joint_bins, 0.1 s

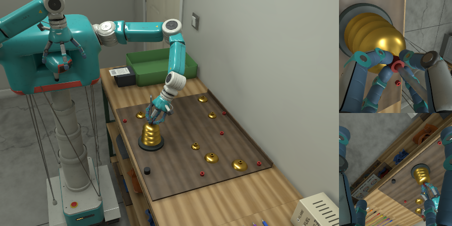R joints 113 16 -50 74 106 -115 0, 351 51 454, 0 0 -100, 0 100 0, 126, tips 0 -73 123, 72 0 123, 0 72 123, -72 0 123. L joints 71 84 -88 94 -50 58 -37, 440 372 143, 1 -50 -87, 71 -61 35, 16, tips 0 16 124, 14 0 122, 0 -14 122, -17 0 124. Torso joints 533. Base. Camera 1483 41 998, -75 30 -60, 34 94 3

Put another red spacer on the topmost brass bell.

128 128 128 128 128 128 128 255 128 128 128 128 128 128 128 128 128 128 128 128 128 128 128 128 128 128 127 70 128 133 127 134 128 127 128 121 128 124 128 127 128 128 128 128
